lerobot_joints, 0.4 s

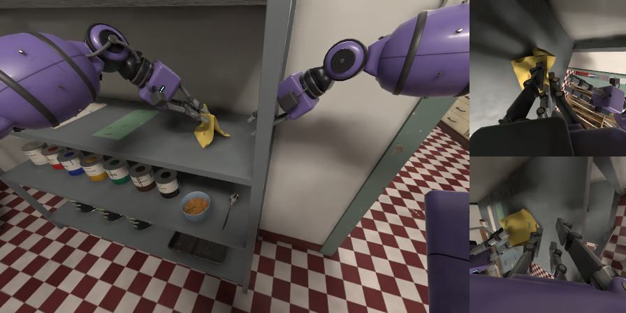R joints 99 121 -67 120 117 -37 -97, 592 -328 984, 58 38 -72, -66 -30 -69, 22. L joints 120 39 -60 70 -70 66 -127, 694 -193 1007, 0 -72 -70, -1 -70 72, 5. Torso joints 295. Camera 213 -41 1232, 68 -38 -62, -48 -87 0
{"right_j1.pos": 99.4, "right_j2.pos": 121.4, "right_j3.pos": -67.1, "right_j4.pos": 119.8, "right_j5.pos": 116.8, "right_j6.pos": -36.8, "right_j7.pos": -97.1, "right_grip.pos": 17, "left_j1.pos": 120.4, "left_j2.pos": 39.1, "left_j3.pos": -59.9, "left_j4.pos": 69.5, "left_j5.pos": -69.6, "left_j6.pos": 65.6, "left_j7.pos": -127.0, "left_grip.pos": 4, "t1.pos": 295.4}

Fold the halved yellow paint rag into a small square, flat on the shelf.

{"right_j1.pos": 99.4, "right_j2.pos": 121.3, "right_j3.pos": -67.1, "right_j4.pos": 119.8, "right_j5.pos": 116.6, "right_j6.pos": -36.8, "right_j7.pos": -97.0, "right_grip.pos": 17, "left_j1.pos": 110.8, "left_j2.pos": 42.4, "left_j3.pos": -53.0, "left_j4.pos": 77.8, "left_j5.pos": -67.7, "left_j6.pos": 52.2, "left_j7.pos": -128.1, "left_grip.pos": 0, "t1.pos": 295.4}
